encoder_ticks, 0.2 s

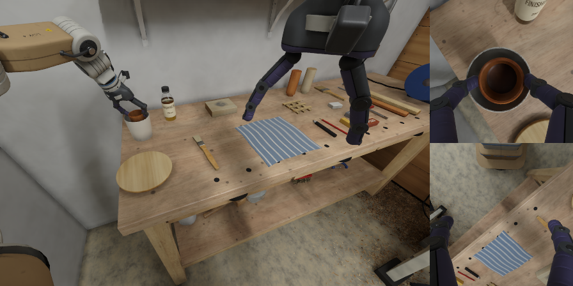R joints 160 -19 -140 64 -7 88 127, 347 14 319, 0 0 -100, 0 100 0, 126, tips 0 -74 146, 0 74 147. L joints 127 53 -135 64 -61 17 -152, 521 564 113, 40 7 -91, 25 -97 4, 57, tips 0 37 146, 0 -37 147. Torso joints 480. Camera 100 38 460, 70 31 -64, 41 -91 0
3872,1833,460,2776,1966,3047,3490,126,0,-74,146,0,74,147,3496,2653,515,2776,1351,2246,315,57,0,37,146,0,-37,147,480

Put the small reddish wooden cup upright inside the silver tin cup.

3872,1833,460,2776,1967,3048,3490,126,0,-74,146,0,74,147,3496,2650,513,2776,1349,2244,315,62,0,39,146,0,-38,147,480
